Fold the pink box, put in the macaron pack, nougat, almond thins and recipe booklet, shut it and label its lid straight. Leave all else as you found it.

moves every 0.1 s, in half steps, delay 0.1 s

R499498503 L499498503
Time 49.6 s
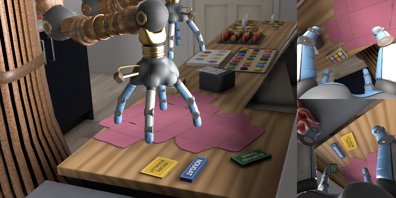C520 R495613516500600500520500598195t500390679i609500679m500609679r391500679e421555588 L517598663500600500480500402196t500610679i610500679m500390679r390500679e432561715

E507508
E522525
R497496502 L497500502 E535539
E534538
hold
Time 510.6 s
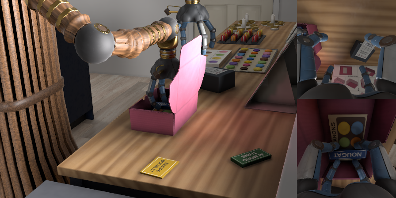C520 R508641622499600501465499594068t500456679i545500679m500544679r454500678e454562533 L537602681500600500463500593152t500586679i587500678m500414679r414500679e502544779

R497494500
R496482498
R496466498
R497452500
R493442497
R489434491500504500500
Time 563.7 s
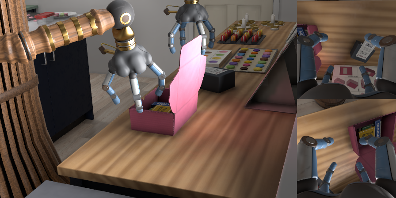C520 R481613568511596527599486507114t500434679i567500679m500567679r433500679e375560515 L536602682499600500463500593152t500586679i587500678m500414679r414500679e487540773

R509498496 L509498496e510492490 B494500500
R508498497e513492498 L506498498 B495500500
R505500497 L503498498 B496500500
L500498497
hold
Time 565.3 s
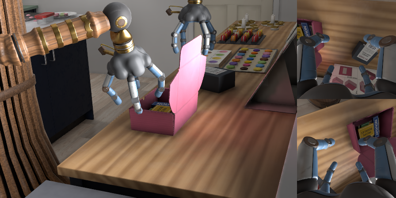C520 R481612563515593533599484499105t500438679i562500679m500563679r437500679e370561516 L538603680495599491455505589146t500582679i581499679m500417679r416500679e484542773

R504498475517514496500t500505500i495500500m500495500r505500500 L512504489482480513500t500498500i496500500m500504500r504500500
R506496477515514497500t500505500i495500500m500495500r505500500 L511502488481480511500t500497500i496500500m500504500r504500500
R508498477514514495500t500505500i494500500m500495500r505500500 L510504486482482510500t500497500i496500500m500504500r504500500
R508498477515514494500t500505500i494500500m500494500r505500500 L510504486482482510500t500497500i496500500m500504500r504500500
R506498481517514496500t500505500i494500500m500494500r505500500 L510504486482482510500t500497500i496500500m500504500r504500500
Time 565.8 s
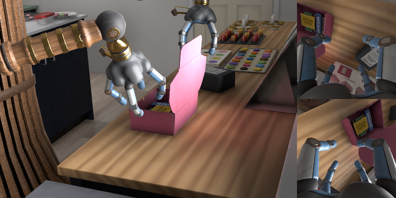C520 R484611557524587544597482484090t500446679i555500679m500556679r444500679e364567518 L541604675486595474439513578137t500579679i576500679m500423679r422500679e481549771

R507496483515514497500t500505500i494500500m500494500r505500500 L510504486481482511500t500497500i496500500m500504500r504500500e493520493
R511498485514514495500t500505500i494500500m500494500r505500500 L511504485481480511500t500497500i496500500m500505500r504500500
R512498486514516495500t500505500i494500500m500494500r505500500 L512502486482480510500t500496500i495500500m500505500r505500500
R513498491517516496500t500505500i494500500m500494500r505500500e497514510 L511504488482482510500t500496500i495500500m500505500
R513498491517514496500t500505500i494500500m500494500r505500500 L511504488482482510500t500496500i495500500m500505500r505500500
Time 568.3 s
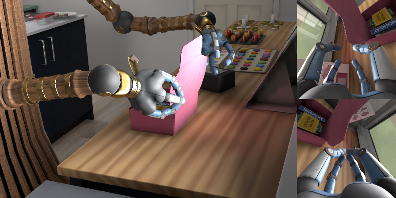C520 R511611549568543559565500424008t500485679i513500680m500513680r482500679e363589538 L555610647501542409400500499059t500540679i538500680m500462679r460500679e461585757

Rt500506500m500493499r506500500 Lt500501500i494500500m500506500r506500500
Rt500506499r506500499 Li495500500m500505500r505500500
Rt500506499r507500499 Lt500501500i495500500m500505500r505500500
Rt500505497i492500496m501492496r506500497 Li494500500m500505500r505500500
Rt500511494i484500491m501484491r514500492 Li495500500m500505500r505500500
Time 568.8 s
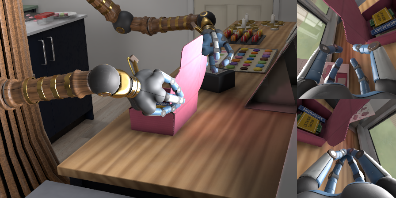C520 R511611549569543559565500424002t500489681i511500681m499511682r487500681e363589538 L555610647501542409400500499052t500541679i530500679m500470679r468500679e461585757

Rt500516490i476500485m500476485r521500486 Li494500500m500505500r505500500
Rt500524485i466500476m500466476r532500478 Li494500500m500505500r506500500
Rr531500478 Li494500500m500505500r505500500
Rt500523485i466499476m501466476r531500478 Li494500500m500506500r506500500
Li494500500m500506500r506500500
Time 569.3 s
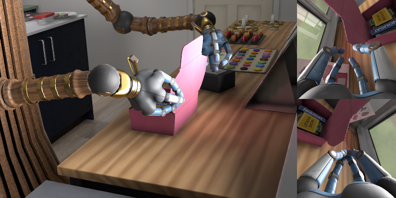C520 R511611549569543559565500424000t500492680i510501681m499509681r489500679e363589538 L555610647501542409400500499046t500542679i521500679m500477679r475500679e461585757

Li494500499m500506499r506500499
Li493500499m500506499r506500499
Li494500500m500506500r506500500
Li495500500
Li494500500m500505500r505500500
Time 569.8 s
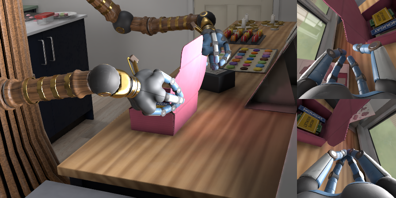C520 R511611549569543559565500424000t500492680i510501681m499509681r489500679e363589538 L555610647501542409400500499037t500542679i513500679m500485679r483500679e461585757

Li494500499m500506499r506500499
Lm500507499r506500499
Lr506500500
Lm501504498r505500499
Lt500495499i490498495m500509495r508499495
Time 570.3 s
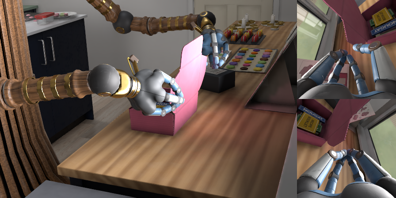C520 R511611549569543559565500424000t500492680i510501681m499509681r489500679e363589538 L555610647501542409400500499034t500542679i509502680m500489681r488501680e461585757

Lt500489497i481498489m500518489r516499489
Lt500485494i475498485m500524484r522498485
Lt500491497i482497489m501519489r516497490
Lt500496499i482495489m501519489r518496490
Lt500499500i481494488m501520488r519495489
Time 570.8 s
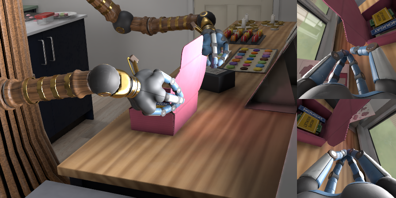C520 R511611549569543559565500424000t500492680i510501681m499509681r489500679e363589538 L555610647501542409400500499017t500528674i506506679m499492679r491505678e461585757

Lt500504504i500494500m500502500r503495500
Li500494500m500502500r503495500
Lt500503504
Lt500498502
Lt500496500
Lt500494500
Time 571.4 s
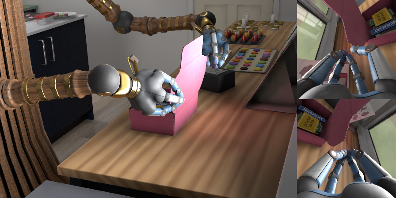C520 R511611549569543559565500424000t500492680i510501681m499509681r489500679e363589538 L555610647501542409400500499023t500531679i508503680m500489682r491502680e461585757

Lt500494499
Lt500494500
Lt500495500
Lt500495500
Lt500495500
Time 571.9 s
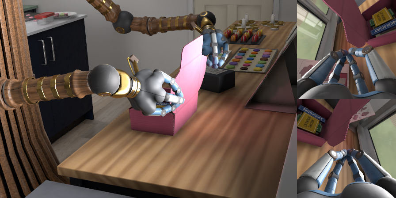C520 R511611549569543559565500424000t500492680i510501681m499509681r489500679e363589538 L555610647501542409400500499015t500523679i508503680m500489682r491502680e461585757

Lt500495500
Lt500495500
Lt500494500
Lt500494499
Lt500493499m500506497
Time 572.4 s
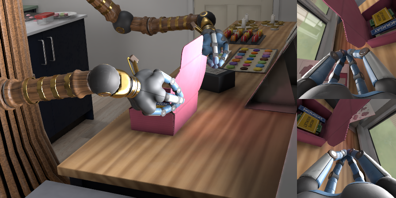C520 R511611549569543559565500424000t500492680i510501681m499509681r489500679e363589538 L555610647501542409400500499009t500516680i509502681m500488682r491501681e461585757

Lt500493499
Lt500492499
R499498506 L495498496t500494497i494500497m500509495r506500497
R500496514 L492498489t500487493i483500490m500521488r518500490
R502494520 L489498484t500480487i472501481m500532479r528501481
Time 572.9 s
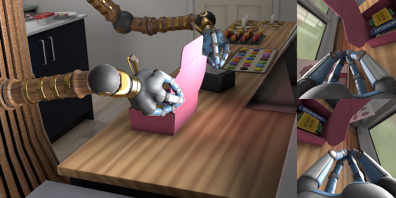C520 R511611550569543559565500424000t500492680i510501681m499509681r489500679e363589538 L555610647501542409400500499006t500512681i509499681m500487683r490499681e461586757

R502494523 L483496483t500476485i467500476m500537474r533500476
R496496525502502499500 L476496487499498498500t500477485
R486496525502506499500 L471498496499494498500e477514509
R477494523499508498500 L468498503500492500500
R472494522499508498500e469520519 L466496507500492500500
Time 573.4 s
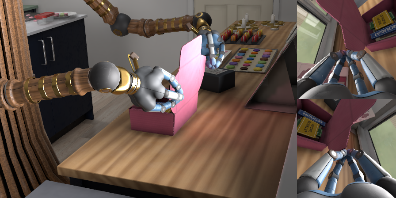C520 R511610556570542558564501423000t500492680i510501681m499509681r489500679e361592541 L550610643503542409400500497003t500511680i508499680m500488682r492499680e457589757

R474498526500510500500 L462496502500490500500
R480500527501512502500 L465498495500488500500
R484502533501512502500 L465500488500488500500
R488502535500514500500 L467502484500486500500
R491504533500514500500 L470504485500486500500
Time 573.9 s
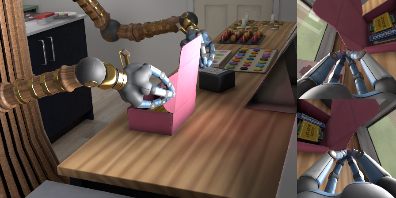C520 R504609561576542550555500417000t500492679i510501681m499510681r489501679e351599550 L542610644513542410401501486003t500510679i508499680m500488682r492499680e444596759

R495504531500514500500 L474504484500486500500
R497502527500514500500 L479504483500486500500
R497502524500514500500e492520540 L480504485500486500500
R499504523500514500500 L481504484501486502500
R501504522500516500500 L482504481500486500500e469518477
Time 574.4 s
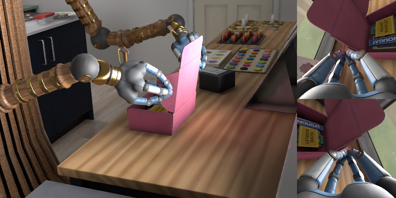C520 R503610568582542540544500410000t500492679i510501681m499509681r489500679e347606562 L536611641525542413404501473003t500510679i508499680m500488682r492499680e432604755

R503504525500514500500 L483504480500486500500
R503502525500510500500 L483502483500490500500
R502502523500506500500 L482500485500494500500
R499502520e501506516 L484500487500496500500
R499502516498502501500 L486500490
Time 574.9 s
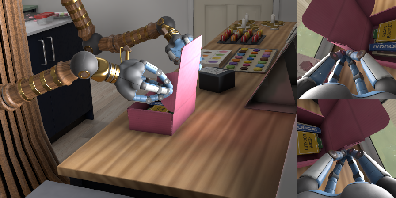C520 R504611573585542531534500406000t500492679i510501681m499510681r489500679e347611575 L533611636533542415407500464003t500510679i508499680m500488682r492499680e423609749

L491500494
R499500506500500500500
hold
hold
R493500507 L490500500
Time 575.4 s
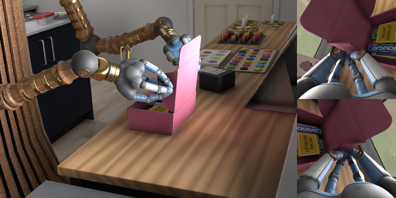C520 R504611575586542530533500406000t500492679i510501681m499510681r489500679e346612577 L532611635534542416407500462003t500510679i508499680m500488682r492499680e422610747

R487502509 L484502501
R482504513 L479504505
R479504515 L475506506
R477506516e485504518 L473508507e475508493
R474508516e473496490 L471510508
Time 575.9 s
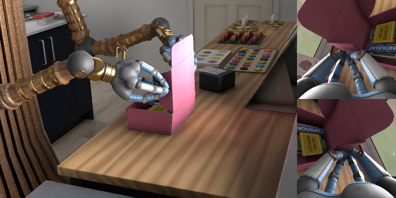C520 R500611577586542530533500406000t500492679i510501681m499510681r489501679e344614583 L527612637535541416407501462003t500510679i508499680m500488682r492499680e416612744

R476512514e466492473 L472512510
R476514512 L476514507
R481514511e473490472 L481512504
R487510509 L485508503e502496520
R492504506e493494483 L490504502
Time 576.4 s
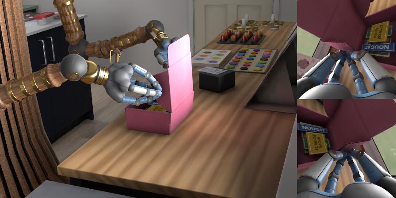C520 R495615579586542530533500406000t500492679i510501681m499510681r489500679e336612578 L522615639535541416407501462003t500510679i508499680m500488682r492499680e408613743

hold
hold
hold
R497498495t500530478i456499463m501456463r541500466e501496487 L502498506t500471479i458501465m500547462r542501465
R496494488t500532476i453499460m501454460r544500463e499490471 L509496513500502500500t500469476i456501461m500549458r544501461
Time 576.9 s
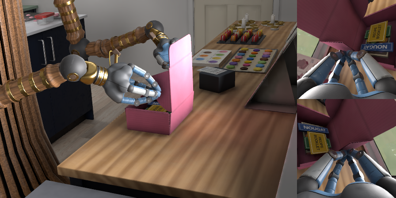C520 R494615580586542530533500406000t500492679i510501681m499509681r489500679e334611575 L522615640534542416407500463003t500510679i508499680m500488682r492499680e409613746

R497490485i453499459m501453459r544500462e501488467 L515494514t500468476i455501460m500550457r545501460
R502488486t500532476e505490469 L517492507
R514486488 L520490498501500502500
R525486490 L523486491
R533488491 L527484486
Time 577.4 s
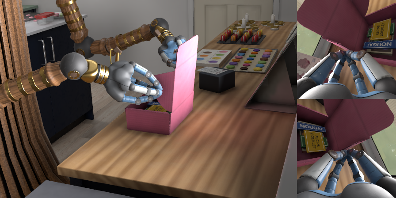C520 R496612576585542530534500406000t500492679i509501680m499509680r490500679e335609568 L527614641532543416407500464002t500510679i507499680m500488682r493499680e414612747

R535488490500502500500 L528486485499498498500
R532488490500506500500 L527486483499494498500
R526488492499508498500 L521488485499492498500
R512492496499510498500 L510492490499490498500
R503498500500514500500 L501496494499486498500
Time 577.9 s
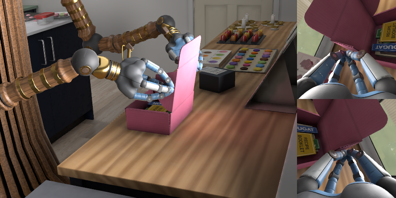C520 R505610573586542527530500405000t500492679i509501680m499509680r490501679e345608566 L534610636535543417408500461002t500510679i507499680m500488682r493499680e424609748

R498498504500514500500 L498498497499486498500
R498498504499514498500 L496498498500486500500
R499500506499514498500 L496500498500486500500
R499500506500512500500 L498500497502488499500e477508474
R500498507500510500500 L495498493502490499500
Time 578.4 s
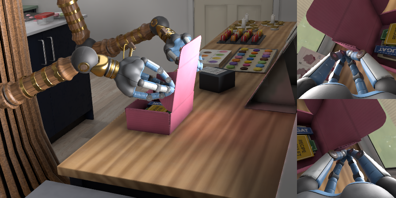C520 R505610573589542517519500402000t500492679i509501680m499509680r490501679e345612578 L535610636545542421413500450002t500510679i507499680m500488682r493499680e417612741

R501498509 L494500492500494500500
R500498507
hold
hold
R499498498 L500498503
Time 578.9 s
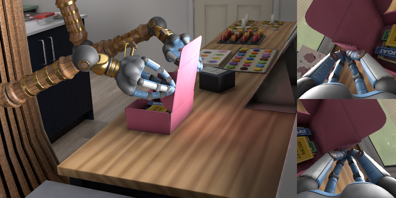C520 R506609574590542514515500401000t500493679i509501680m499509681r490501679e346613583 L534610635548542423415500447002t500510679i507499680m500488682r493499680e414613737

R498500494 L503498505
R499502491500498500500 L508500504
R503502490 L510500500499502498500
R510502493500498500500 L513500498
R514502495 L515500494
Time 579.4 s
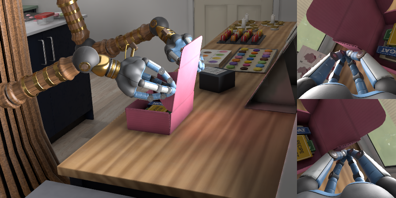C520 R507610572589542515517500401000t500493679i509501680m499509681r490501679e346613580 L537611635547542422415500448002t500510679i507499680m500488682r493499680e417612739

R512502499 L511500492
R510500503 L501500492
R507498507 L495498489500500500500
R504498512 L492498489
R502500510 L493498490e507498503
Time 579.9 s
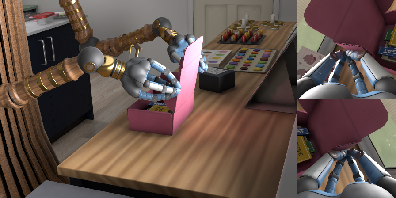C520 R510611572589542516517500401000t500493679i509501680m499509681r490501679e349612577 L539611633547542422415500448002t500510679i507499680m500488682r493499680e421611741

R504500512t500531476r544499462 L492498489
L492498489
L492498489
hold
hold
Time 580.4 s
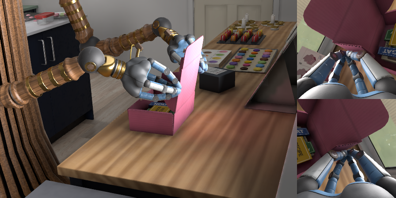C520 R511611573589542515516500401000t500494678i509502680m499510681r490501679e349612578 L539611633548542423415500448001t500509679i507498680m500488682r493498680e421611741

hold
R496500512502498499500 L487498492
R492500513500498497500e493502505 L483498493497500500500
R489500515501498494500 L479498495496500498500
R486500515501500494500 L478500496495500496500
R484502516501500494500 L474502498495500496500
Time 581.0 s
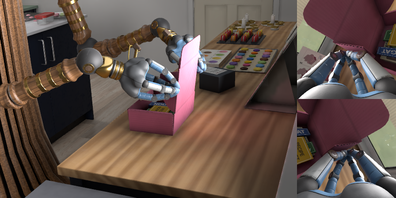C520 R509611573590540515517500401000t500494678i509502680m499510681r490501679e347613580 L537611633548540422415500448001t500509679i507498680m500488682r493498680e418612739

R484502519501498494500 L473500500494500499500e460512472
R484502519501498494500 L474500498494502499500e469508483
R483502517501498494500 L475500496495502496500e474506494
R481504518503498493500e470492475 L476500497495500496500
R481506521503498493500e468490469 L474500498493500497500
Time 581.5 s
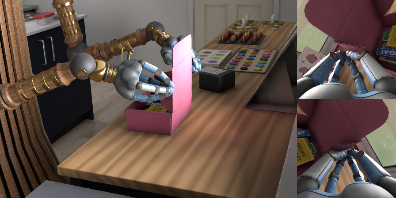C520 R505611575593535515516500401000t500494678i509502680m499510681r490501679e340613582 L532611635550535420415501447001t500509679i507498680m500488682r493498680e407615734

R482508520501500494500e471488469 L474502498493500497500
R485508518502500496500 L474504498e500490549
R489506515500498497500e483490473 L479506498496502498500
R492506513500498497500 L485506496e506492533
L489504495
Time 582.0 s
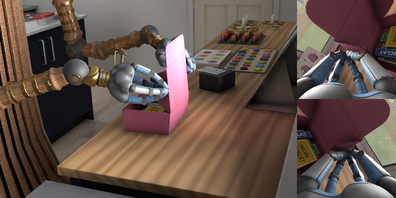C520 R500612577594530515515500401000t500494678i509502680m499510681r490501679e332610574 L528611637551529419415501447001t500509679i507498680m500488682r493498680e405613746

hold
R500502510
hold
hold
R500502510500492500500e504486461 L493502490500500500500e503500500
R501502512500486500500e507474429 L491502487500498500500e505498507
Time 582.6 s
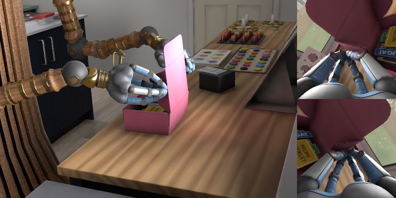C520 R500613577594529515516501401000t500494678i509502680m499510681r490501679e330610573 L527612637551529419415500447001t500509679i507498680m500488682r493498680e406612749

R504500512500484500500e509468423 L490502485500498500500e505498507
R503500515500484500500e514462422 L491502484500498500500e504498502
R504500517500484500500 L490502482500498500500e506498501
R503500518500484500500m501452458 L487504482
L486504483500500500500e505498504
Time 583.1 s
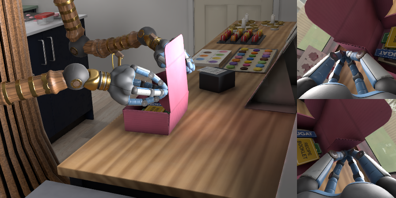C520 R500613578592529527528500404000t500494678i509503680m499510681r490502679e331601553 L527612636554529421417501444001t500508678i507498680m500487682r493498680e407611753

R501500519 L483504483e509496513
R497502520502496499500 L480506485497502500500
R493504515 L484504494e505494518
R489504505500498497500 L487504502e508488526
R488502504 L485502503499500498500e508488526
